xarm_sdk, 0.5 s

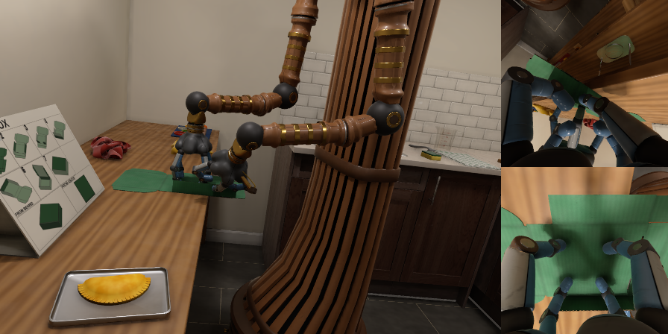R 504 -88 860, -1 0 -100, -50 87 0, 94, tips 0 -60 179, 56 4 179, -6 54 178, -54 4 178. L 443 43 876, 15 -60 -79, 24 80 -56, 13, tips 0 -2 177, 35 0 132, 0 -34 132, -34 0 132. Camera 733 1162 1297, -33 -90 -28, -94 30 13
right.set_servo_cartesian([503.9, -88.5, 859.5, 179.8, -0.5, -150.3])
right.set_gripper_position(409)
right.move_thumb(0.0, -60.0, 178.6)
right.move_index(55.9, 4.4, 178.6)
right.move_middle(-6.4, 53.7, 178.1)
right.move_ring(-54.0, 4.2, 177.6)
left.set_servo_cartesian([443.2, 42.9, 876.4, -144.6, 15.1, 174.0])
left.set_gripper_position(56)
left.move_thumb(0.0, -1.8, 177.2)
left.move_index(34.6, 0.0, 132.3)
left.move_middle(0.0, -34.3, 132.0)
left.move_ring(-34.2, 0.4, 132.1)

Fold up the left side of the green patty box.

right.set_servo_cartesian([503.3, -88.2, 854.1, 179.7, -0.1, -150.5])
right.set_gripper_position(461)
right.move_thumb(0.0, -60.0, 178.8)
right.move_index(67.9, -6.4, 178.5)
right.move_middle(5.8, 67.6, 179.3)
right.move_ring(-68.9, -6.4, 179.3)
left.set_servo_cartesian([446.2, 51.6, 873.2, -144.6, 15.1, 174.0])
left.set_gripper_position(62)
left.move_thumb(0.0, 0.3, 179.0)
left.move_index(33.8, -0.2, 132.4)
left.move_middle(-0.1, -33.9, 132.5)
left.move_ring(-34.3, 0.5, 132.0)
